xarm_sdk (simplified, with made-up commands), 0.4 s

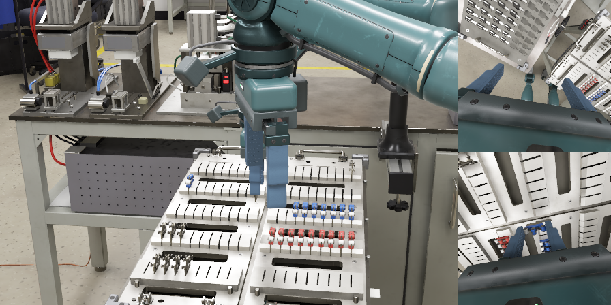R 442 -318 884, 1 0 -100, -32 -95 0, 39. L 530 174 1118, 0 0 -100, 0 -100 0, 110. Base. Camera 681 889 1432, -14 -92 -37, -99 16 -2
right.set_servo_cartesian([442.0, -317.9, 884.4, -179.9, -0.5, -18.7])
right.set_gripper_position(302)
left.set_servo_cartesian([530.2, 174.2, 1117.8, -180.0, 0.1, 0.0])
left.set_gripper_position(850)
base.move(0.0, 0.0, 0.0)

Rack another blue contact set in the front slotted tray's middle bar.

right.set_servo_cartesian([395.7, -306.5, 856.2, -179.9, -0.1, -18.8])
right.set_gripper_position(226)
left.set_servo_cartesian([530.4, 174.1, 1118.2, -180.0, 0.0, 0.0])
base.move(0.0, -0.1, 0.0)
